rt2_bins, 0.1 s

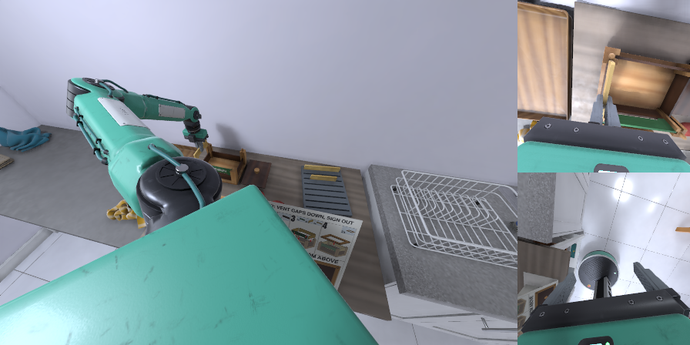R 429 -330 293, 0 0 -100, -34 -94 0, 110. L 207 845 139, 0 0 -100, 68 -73 0, 5. Base. Head 58 48. Camera 95 68 751, 35 57 -75, 85 -53 0

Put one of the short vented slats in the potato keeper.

0 128 128 128 128 128 128 0 128 128 127 128 128 128 255 128 128 128 128 128
